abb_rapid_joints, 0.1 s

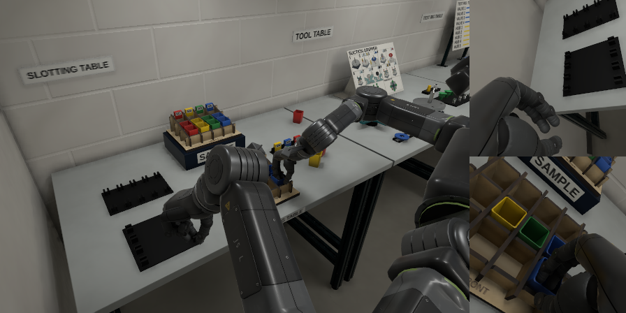R joints 98 16 -91 107 56 -98 102, 479 -1 68, -1 0 -100, 97 -23 -1, 9, tips 14 35 125, 24 59 125, 6 59 125, -10 42 58, -22 41 52. L joints 133 88 -99 118 80 -87 40, 411 427 202, 0 0 -100, -98 -21 0, 10, tips 15 -34 125, 24 -59 125, 6 -59 126, -10 -40 66, -21 -39 60. Torso joints 229. Base. Camera 79 675 634, 57 -63 -53, -75 -66 -1
T_ROB_R: MoveAbsJ [98.2,16.4,-90.7,107.3,56.4,-97.8,102.1], vmax, fine, tool0;
T_ROB_R: g_MoveTo 9.3;
T_ROB_R: Set_thumb [14.5,34.6,124.7];
T_ROB_R: Set_index [23.8,59.1,124.8];
T_ROB_R: Set_middle [6.1,58.7,125.1];
T_ROB_R: Set_ring [-9.9,42.0,57.6];
T_ROB_R: Set_little [-22.2,40.7,52.4];
T_ROB_L: MoveAbsJ [132.9,88.3,-98.7,118.0,79.9,-86.5,40.2], vmax, fine, tool0;
T_ROB_L: g_MoveTo 9.7;
T_ROB_L: Set_thumb [15.1,-34.2,124.6];
T_ROB_L: Set_index [23.6,-58.7,125.2];
T_ROB_L: Set_middle [6.3,-59.0,125.5];
T_ROB_L: Set_ring [-9.6,-40.3,65.7];
T_ROB_L: Set_little [-21.5,-39.4,59.6];
Set_torso [228.8];
Set_base [0.0,0.0,0.0];

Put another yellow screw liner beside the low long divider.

T_ROB_R: MoveAbsJ [100.1,17.6,-88.5,108.1,58.6,-99.1,100.2], vmax, fine, tool0;
T_ROB_R: g_MoveTo 9.4;
T_ROB_R: Set_thumb [14.6,35.1,124.7];
T_ROB_R: Set_index [23.8,58.1,124.8];
T_ROB_R: Set_ring [-9.9,41.9,61.3];
T_ROB_R: Set_little [-21.1,39.7,56.5];
T_ROB_L: g_MoveTo 9.3;
T_ROB_L: Set_thumb [15.1,-34.6,124.4];
T_ROB_L: Set_index [23.6,-58.8,125.1];
T_ROB_L: Set_middle [6.3,-59.1,125.5];
T_ROB_L: Set_ring [-9.7,-40.2,65.5];
T_ROB_L: Set_little [-21.5,-39.4,59.4];
Set_base [0.0,0.2,0.0];
